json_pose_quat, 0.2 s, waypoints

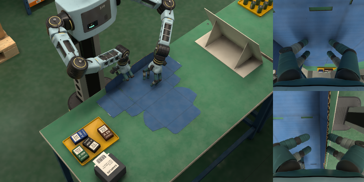R 327 -1 848, 0 0 -100, -100 -2 0, 37, tips 19 -26 111, 19 27 111, -19 27 111, -19 -26 111. L 440 115 826, 0 -42 -91, 100 0 0, 51, tips 19 33 131, 19 -34 131, -19 -32 131, -19 33 131. Base. Camera 1423 -817 2500, -46 39 -80, 65 76 -1
{"right": {"position": [0.327, -0.001, 0.848], "rotation": [0.001, -0.713, 0.701, -0.002], "gripper": 0.037, "thumb": [0.019, -0.026, 0.111], "index": [0.019, 0.027, 0.111], "middle": [-0.019, 0.027, 0.111], "ring": [-0.019, -0.026, 0.111]}, "left": {"position": [0.440, 0.115, 0.826], "rotation": [0.152, 0.692, 0.690, -0.152], "gripper": 0.051, "thumb": [0.019, 0.033, 0.131], "index": [0.019, -0.034, 0.131], "middle": [-0.019, -0.032, 0.131], "ring": [-0.019, 0.033, 0.131]}, "base": [0.000, 0.000, 0.000]}

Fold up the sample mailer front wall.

{"right": {"position": [0.324, -0.002, 0.844], "rotation": [0.022, -0.713, 0.701, -0.023], "gripper": 0.032, "thumb": [0.019, -0.024, 0.109], "index": [0.019, 0.024, 0.109], "middle": [-0.019, 0.024, 0.109], "ring": [-0.019, -0.025, 0.109]}, "left": {"position": [0.437, 0.115, 0.815], "rotation": [0.153, 0.688, 0.692, -0.154], "gripper": 0.060, "index": [0.019, -0.042, 0.132], "middle": [-0.019, -0.033, 0.131]}}
